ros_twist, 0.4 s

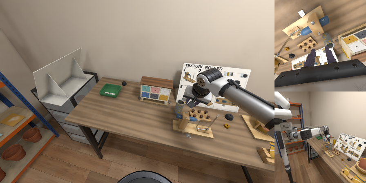R 711 -213 178, 34 -7 -94, 31 95 4, 32. Base. Camera 253 14 615, 75 12 -65, 16 -99 0

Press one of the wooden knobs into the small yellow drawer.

twist: {linear: {x: 0.125, y: -0.110, z: -0.131}, angular: {x: 0.13, y: 0.26, z: -1.17}}
gripper: {position: 0.032}
cmd_vel: {linear: {x: 0.000, y: 0.000}, angular: {z: 0.000}}
